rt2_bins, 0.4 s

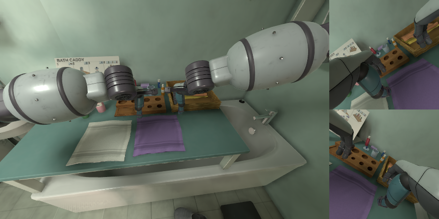R 694 -126 142, 6 0 -100, 100 2 6, 55, tips 21 20 153, 30 96 155, 6 95 154. L 691 70 139, 6 0 -100, -100 -1 -6, 55, tips 21 -20 154, 30 -95 155, 6 -96 155. Base. Head -6 41. Camera 239 -8 527, 75 -7 -66, -10 -100 0

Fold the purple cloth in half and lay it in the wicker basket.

0 104 141 113 129 131 130 137 128 128 128 128 128 128 128 128 128 106 140 114 128 130 130 137 128 128 128 128 128 128 128 128 128 128 128 128 128 128
